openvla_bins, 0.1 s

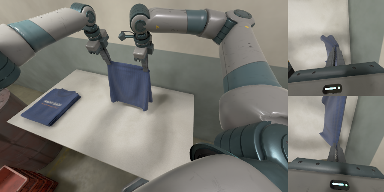R 10 -154 609, 10 44 89, 30 -87 39, 5. L -213 -207 658, 10 44 90, 29 -87 39, 7. Base. Head -28 47. Camera 1571, 0 -68 -73

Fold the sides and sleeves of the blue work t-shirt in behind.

127 124 132 130 129 128 0 127 124 132 130 127 129 10 128 128 128 128 128
